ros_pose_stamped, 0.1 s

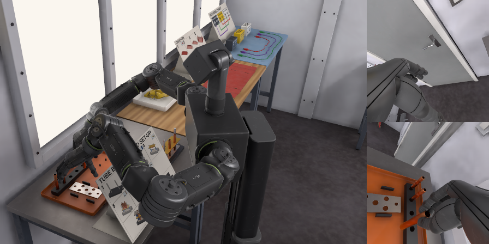R 556 -346 1011, 1 -1 -100, 90 43 1, 6, tips 12 29 105, 20 47 106, 5 48 105, -8 36 48, -18 35 43. L 493 166 1297, 0 0 -100, -100 0 0, 81, tips 13 10 103, 18 -89 104, 3 -90 105, -11 -90 102, -24 -88 86. Base. Camera 322 1103 2071, -13 -84 -53, -99 12 4
right_pose: {position: {x: 0.5558, y: -0.3459, z: 1.0108}, orientation: {x: 0.533, y: 0.846, z: 0.000, w: 0.006}}
right_gripper: {position: 0.0062}
right_thumb: {thumb_x: 0.0122, thumb_y: 0.0285, thumb_z: 0.1047}
right_index: {index_x: 0.0201, index_y: 0.0467, index_z: 0.1061}
right_middle: {middle_x: 0.0048, middle_y: 0.0479, middle_z: 0.1050}
right_ring: {ring_x: -0.0080, ring_y: 0.0357, ring_z: 0.0479}
right_little: {little_x: -0.0179, little_y: 0.0350, little_z: 0.0434}
left_pose: {position: {x: 0.4929, y: 0.1658, z: 1.2968}, orientation: {x: 0.707, y: -0.707, z: -0.001, w: 0.001}}
left_gripper: {position: 0.0806}
left_thumb: {thumb_x: 0.0127, thumb_y: 0.0104, thumb_z: 0.1033}
left_index: {index_x: 0.0177, index_y: -0.0891, index_z: 0.1042}
left_middle: {middle_x: 0.0033, middle_y: -0.0896, middle_z: 0.1052}
left_ring: {ring_x: -0.0105, ring_y: -0.0901, ring_z: 0.1021}
left_little: {little_x: -0.0237, little_y: -0.0879, little_z: 0.0857}
base: {forward: 0.0000, left: 0.0000, turn_left: 0.000}

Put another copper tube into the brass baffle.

right_pose: {position: {x: 0.5065, y: -0.3820, z: 1.0209}, orientation: {x: 0.543, y: 0.840, z: 0.001, w: 0.001}}
right_gripper: {position: 0.0000}
right_thumb: {thumb_x: 0.0143, thumb_y: 0.0390, thumb_z: 0.1017}
right_index: {index_x: 0.0189, index_y: 0.0398, index_z: 0.1039}
right_middle: {middle_x: 0.0054, middle_y: 0.0449, middle_z: 0.1040}
right_ring: {ring_x: -0.0082, ring_y: 0.0350, ring_z: 0.0482}
right_little: {little_x: -0.0174, little_y: 0.0343, little_z: 0.0441}
left_pose: {position: {x: 0.4930, y: 0.1655, z: 1.2971}, orientation: {x: 0.707, y: -0.707, z: -0.001, w: 0.001}}
base: {forward: 0.0002, left: 0.0000, turn_left: 0.000}
